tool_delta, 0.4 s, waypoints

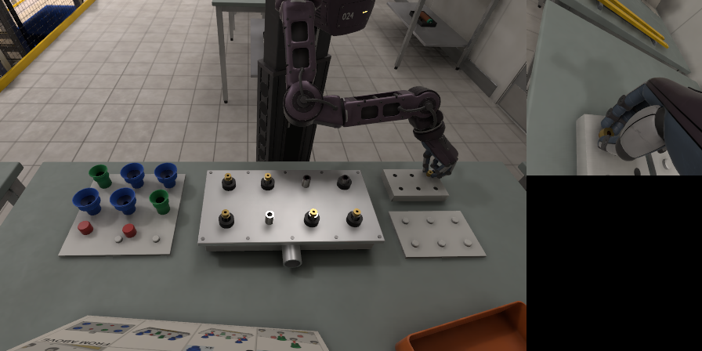R 454 542 521, 1 100 -1, 83 -1 -55, 8, tips 12 28 105, 20 48 105, 5 49 106, -8 34 50, -18 33 45. Base. Camera 583, 2 74 67, 100 -3 0

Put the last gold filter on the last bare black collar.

R484488459500500500492t501510497i499495498m500495498r500501498l500501499 B500500500
